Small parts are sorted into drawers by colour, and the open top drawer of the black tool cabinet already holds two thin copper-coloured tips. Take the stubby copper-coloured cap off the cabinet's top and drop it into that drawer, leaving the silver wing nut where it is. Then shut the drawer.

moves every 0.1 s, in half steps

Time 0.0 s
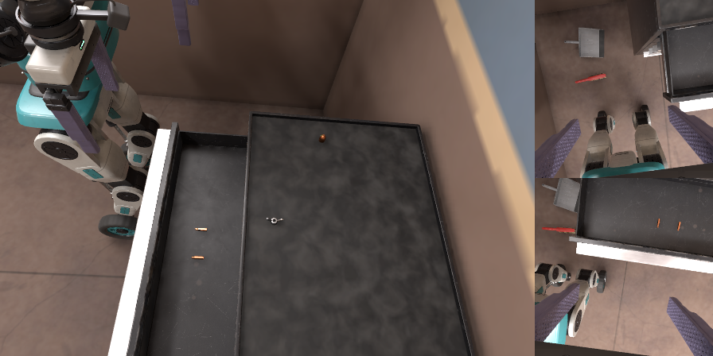C561 R438627344500600500498500400128e372571312 L467633420500600500498500400128e455574494

R500500500500500500460
R514504503501500497460
R537512510501498494460
R563520517502496492500
R585526522501496487460e551476510
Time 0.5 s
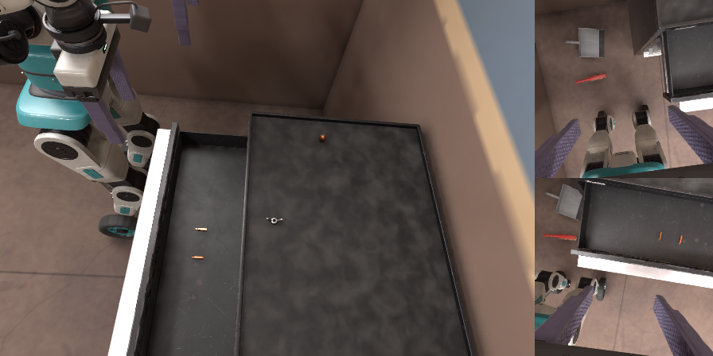C561 R449630347504600501500501400080e377569312 L467633420500600500498500400128e455574494

R597530526503494482460e555478512
R603532527503494479475
R604534526504492476500
R607532527503492475500
R608532529505492473500
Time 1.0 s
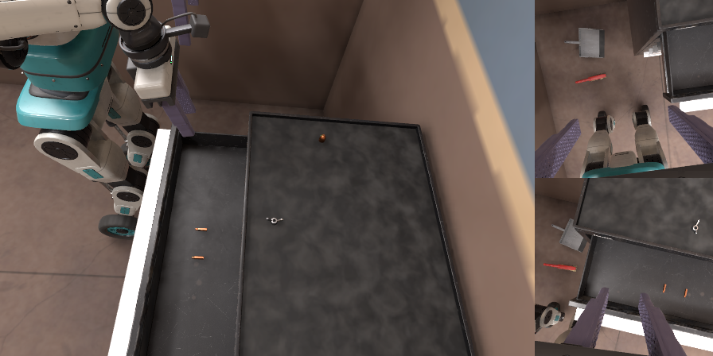C561 R477640355523597504507502400044e395564316 L467633420500600500498500400128e455574494

R608532529505490473500
R607532527503490472500
R607530527505492471500e557518504
R605530528505492471500e560522505
R604532526503490472500e562528504
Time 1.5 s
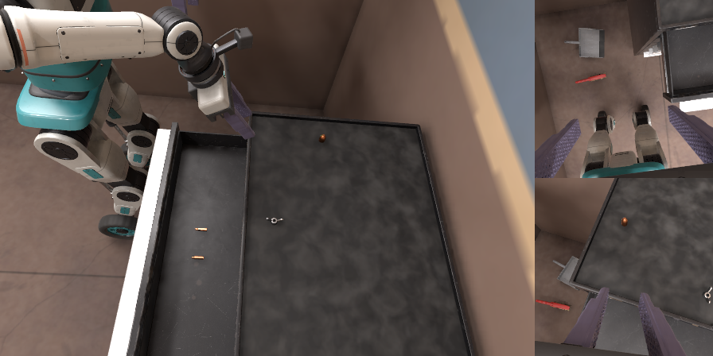C561 R507649362545589510516503401044e412567319 L467633420500600500498500400128e455574494

R605530528505490473500e564532507
R605530528505492473500e565540509
R604530526503492475500e565542513
R604530526504492476500
R603530525503494479500
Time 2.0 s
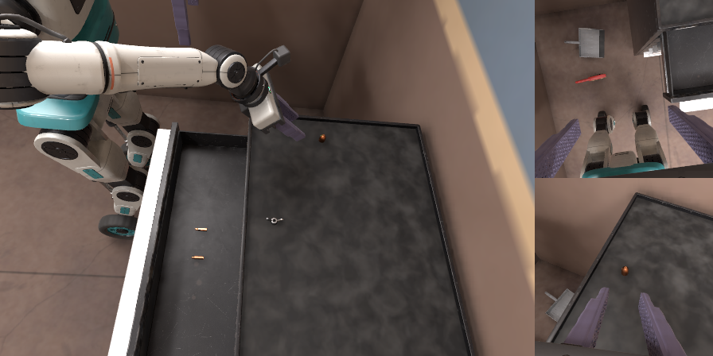C561 R535658370562577517525502403044e431577323 L467633420500600500498500400128e455574494

R599528525503494482500
R584524520502496485500
R565516516501498487500
R539508509502498492500
R515500502
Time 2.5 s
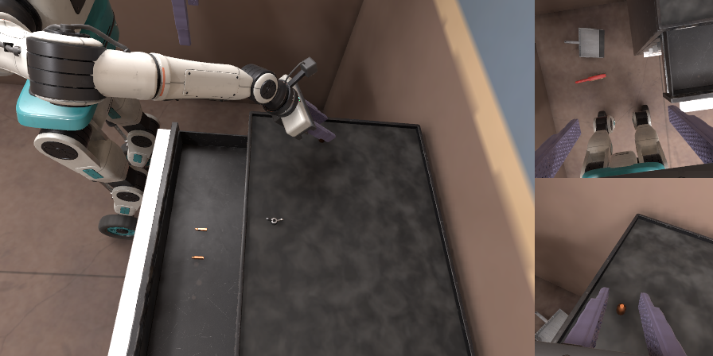C561 R552664374568570520528501404044e444585331 L467633420500600500498500400128e455574494

R504498500
R502498499499500498500
hold
hold
R500512500
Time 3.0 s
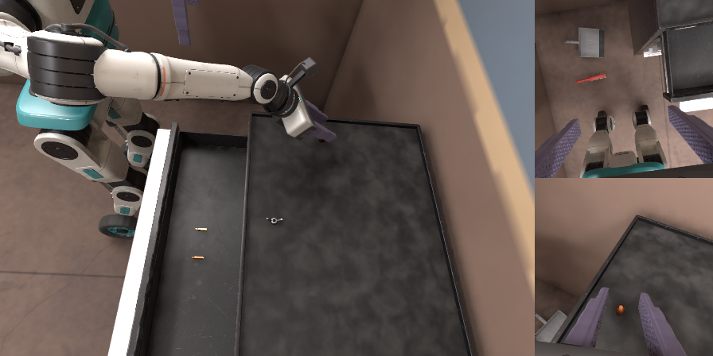C561 R553664374569570520528500404044e445585332 L467633420500600500498500400128e455574494

R501530502
R501542502e511520502
R501540502e510532494
R500528500e505524492
hold
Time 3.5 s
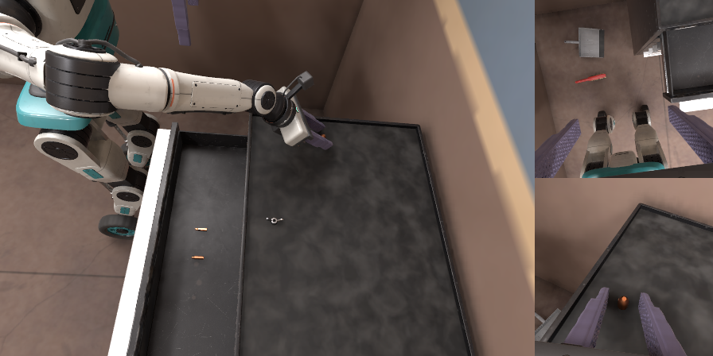C561 R553673374569570520528500404044e447590332 L467633420500600500498500400128e455574494

hold
R500500500
R500500500502500499460
R500500500502500499460
R500502500500500500460
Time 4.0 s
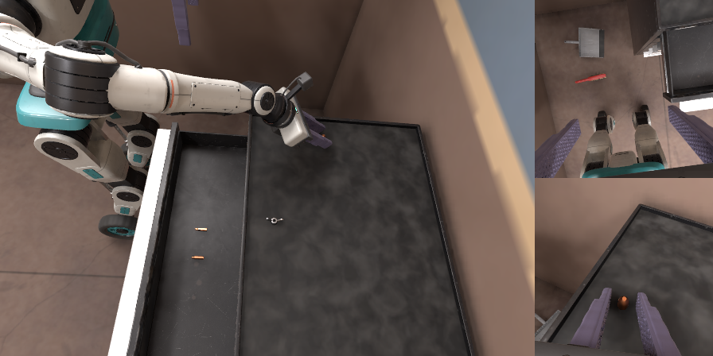C561 R553672374569569520528501404026e447590331 L467633420500600500498500400128e455574494

R500502500498500501463
hold
hold
R500500500
R499486498
R496464498
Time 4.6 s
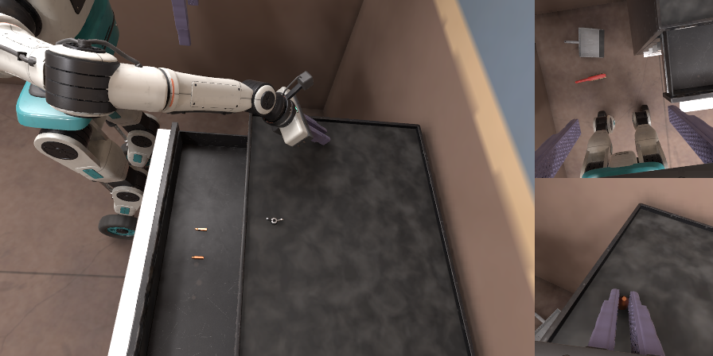C561 R553672374569570520528500404015e447590331 L467633420500600500498500400128e455574494

R480450491
R458450479499502503500
R434464463500506507500
R415486452499508510500
R405498447498510511500e429488443
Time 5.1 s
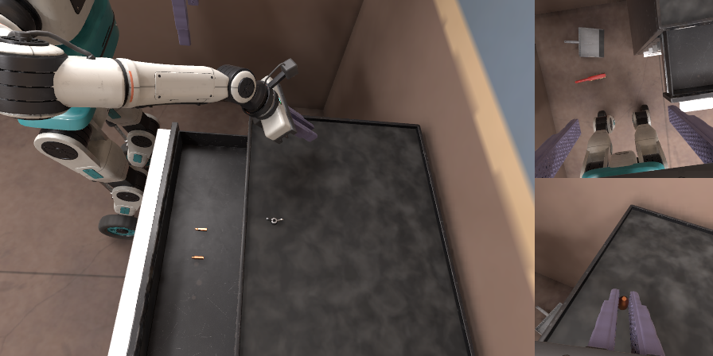C561 R539661367567572517524501403015e434581322 L467633420500600500498500400128e455574494

R402502446499510513500
R401502444500510514500
R401502444498512515500
R401502444496512517500
R401502444496512517500
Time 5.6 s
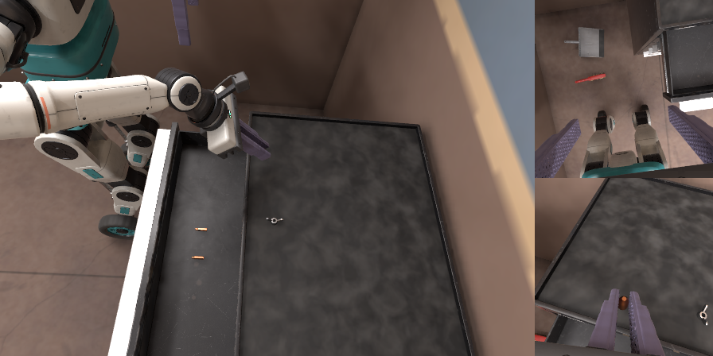C561 R512661352559580509514501401015e411584307 L467633420500600500498500400128e456574494

R401508444498512515500
R404518445498512515500e418584457
R416540454498512515500e438606466
R434564463497510514500
R456584476496510512500
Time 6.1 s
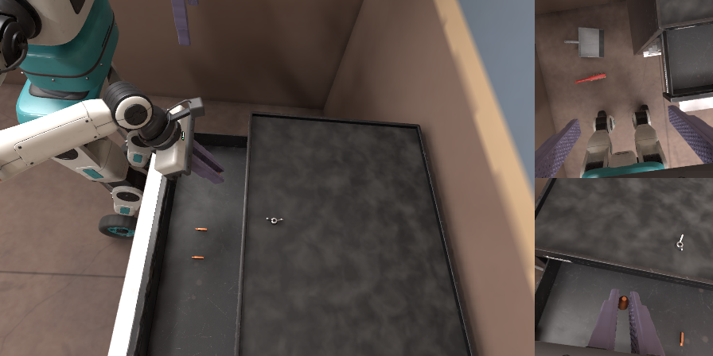C561 R488669339549587503503501400015e391610297 L467633420500600500498500400128e455574494

R477600486498510511500
R490604492498508508500
R496598498
R499578503501500502500
R501556502
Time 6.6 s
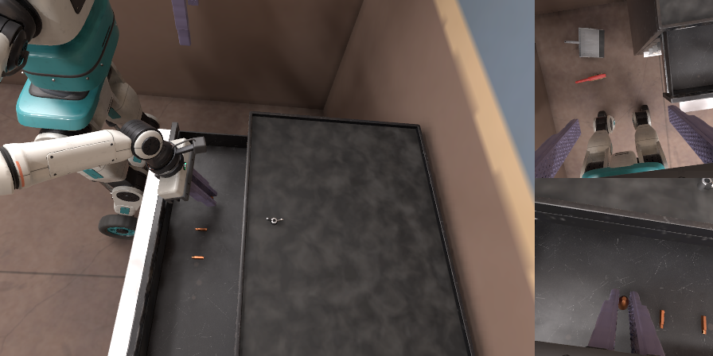C561 R485695337544590499498500400015e400601299 L467633420500600500498500400128e455574494

R501532502
hold
hold
R499500498
hold
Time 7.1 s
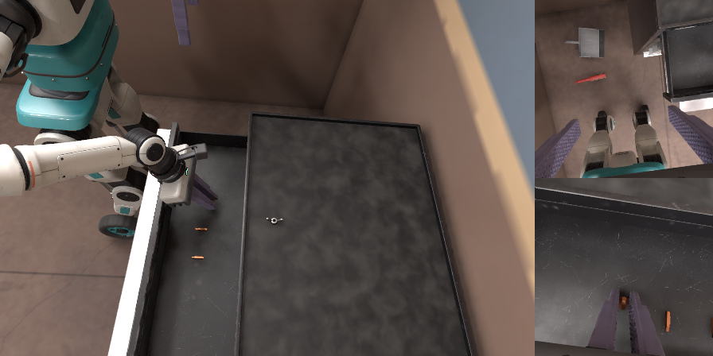C561 R485699337544590499498500400015e403601299 L467633420500600500498500400128e455574494

hold
R500500500500500500523
hold
hold
hold
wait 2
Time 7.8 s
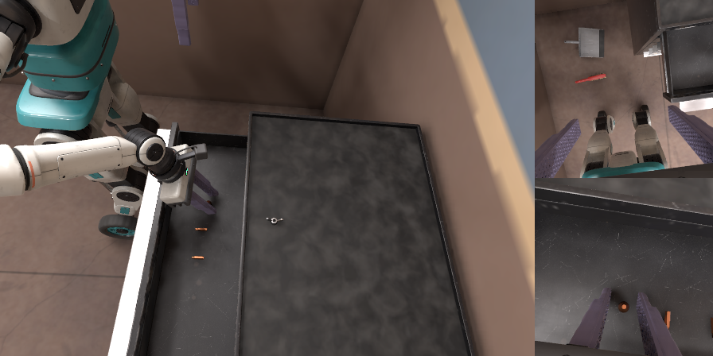C561 R485699337544590499498500400038e403601299 L467633420500600500498500400128e455574494

R499494498
R494476499
R488454500499500503500
R477432501500500512500e466504495
R465420501499500522500e472492497
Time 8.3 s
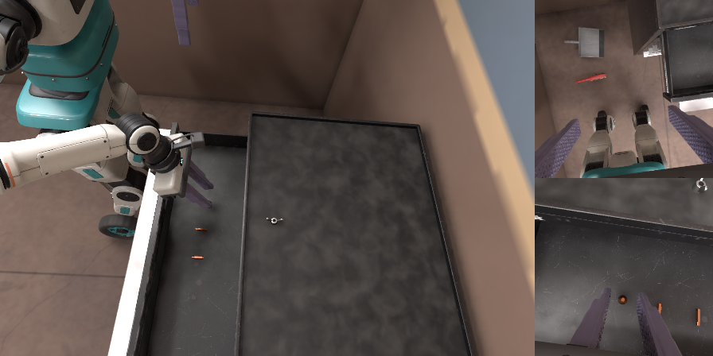C561 R481687337539592500498500400038e396603298 L467633420500600500498500400128e455574494

R442424501499500529500
R417438500500500533500
R397464501500500538500e476494499
R387486501500500538500e470460505
R381496499499500532500e459426517
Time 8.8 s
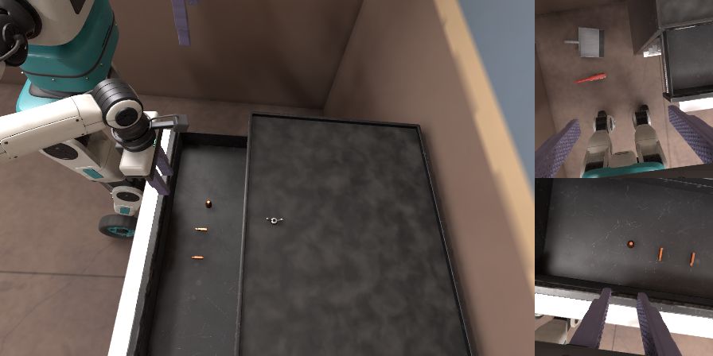C561 R456676338509600500499500400038e388599298 L467633420500600500498500400128e455574494

R385500497499500524500
R402512498500502514500
R426528499
R460550500
R490562499
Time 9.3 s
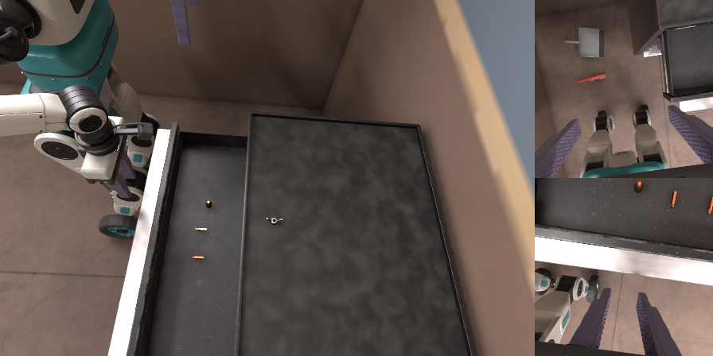C561 R436684338501600500498500400038e377584304 L467633420500600500498500400128e455574494

R517550501
R535528499
R541512498
R544504498
R561500499
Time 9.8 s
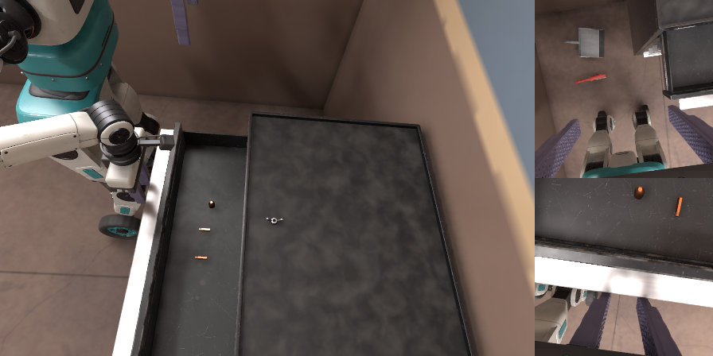C561 R446689338499600500498500400038e386599298 L467632420500600500498500400128e455574494

R582500498
R591502497e559674508
R592502496e570640524
R599500499e587598537
R606500499499500498500e593556538
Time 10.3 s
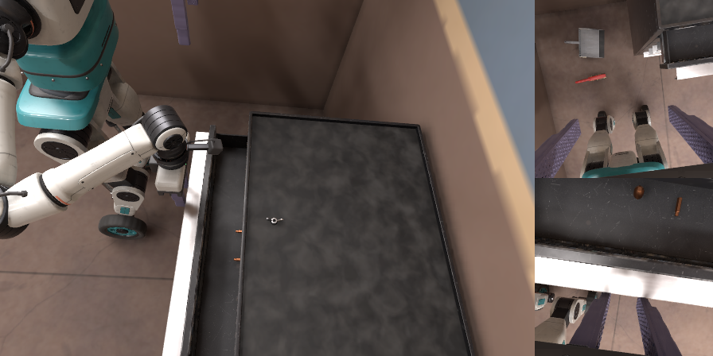C561 R470689337499600500498500400037e403636301 L467632420500600500498500400128e455574494

R603500499e584518532
R587500499e567496524
R563500498e547492518
R544498498e532494513
R532498499e521492508
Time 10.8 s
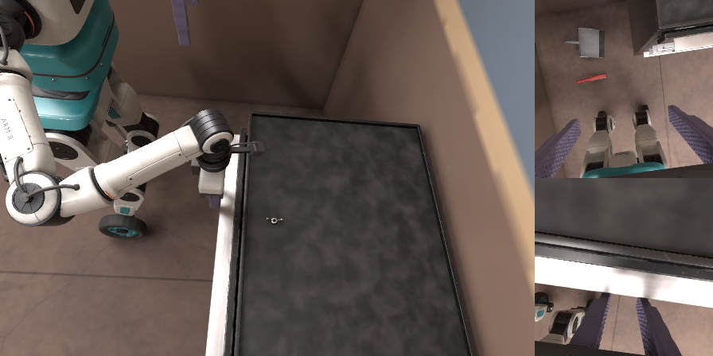C561 R488690337499600500498500400038e420638308 L467633420500600500498500400128e455574494

R531498500e519492507
R521498499e513496506
R507500500e504500502
Re499498498
hold
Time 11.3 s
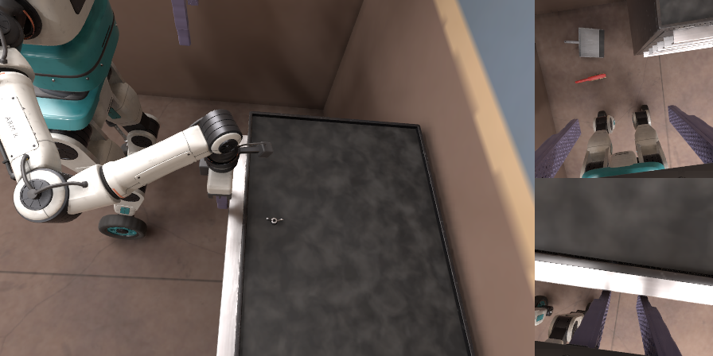C561 R491689337500600500498500400038e423636309 L467633420500600500498500400128e455574494

hold
R496498500
R477496501
R458488501
R441470500
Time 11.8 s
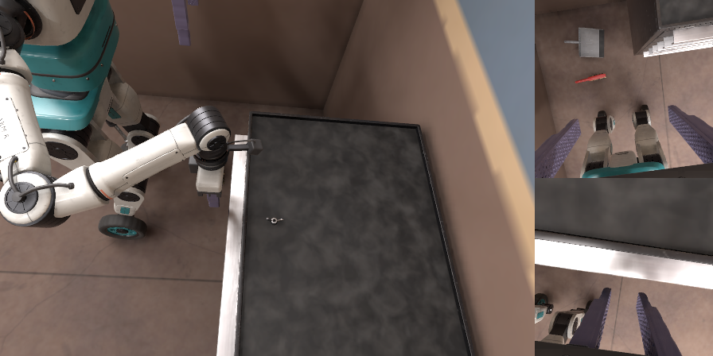C561 R485687337501600500498500400038e419635307 L467633420500600500498500400128e455574494

R430450502
R439432501
R455426500
R471436499
R483454499
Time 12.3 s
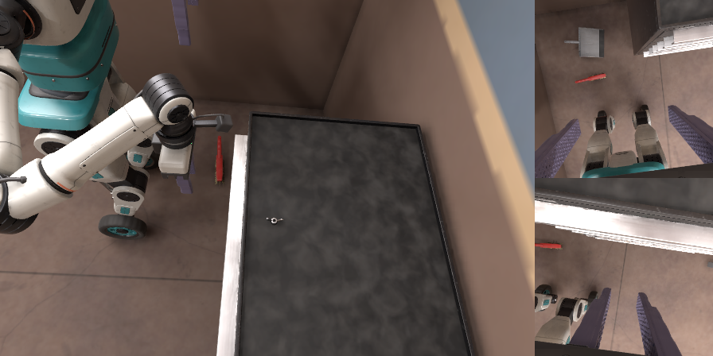C561 R472670337501600499498499400038e410627301 L467633420500600500498500400128e455574494

R491476501e502488499
hold
hold
hold
hold
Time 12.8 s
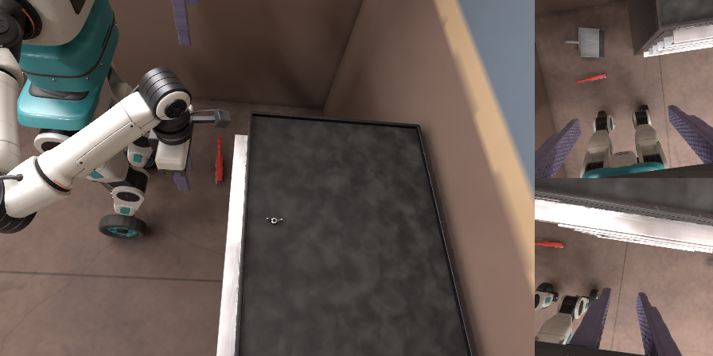C561 R471668337500600500498500400038e410625301 L467633420500600500498500400128e455574494

hold
hold
hold
hold
hold
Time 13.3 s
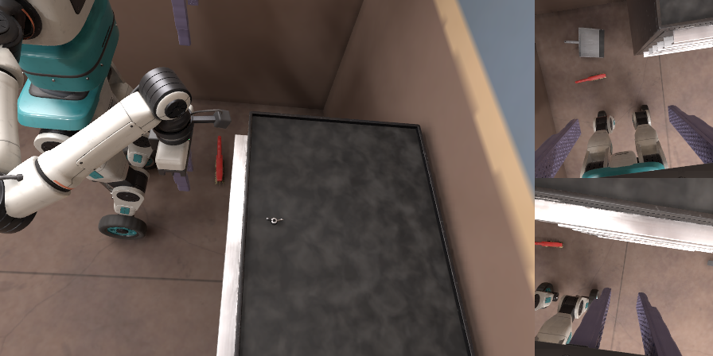C561 R471668337500600500498500400038e410625301 L467633420500600500498500400128e455574494

done
